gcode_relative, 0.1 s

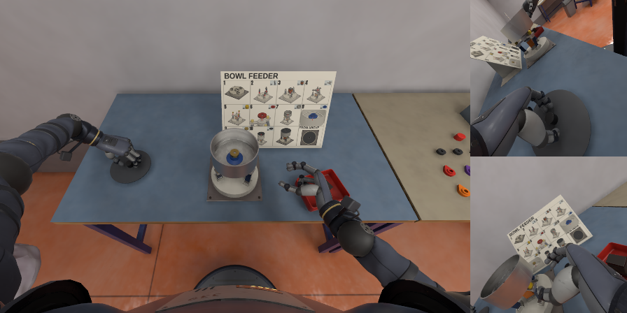R 412 -153 169, 47 83 -31, 87 -50 0, 46, tips 15 16 124, 24 77 125, 6 77 125, -10 40 66, -21 39 59. L 547 415 28, 0 0 -100, 0 100 0, 42, tips 15 -18 124, 24 -75 126, 6 -75 126, -10 -40 66, -21 -39 60. Base. Head 0 55. Camera 122 0 679, 57 0 -82, 0 -100 0

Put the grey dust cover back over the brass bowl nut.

T1 G91 G1 X0.0 Y0.0 Z0.0 A0.0 B0.0 C0.0 S46.3
T2 G91 G1 X0.0 Y0.0 Z0.0 A0.0 B0.0 C0.0 S31.1
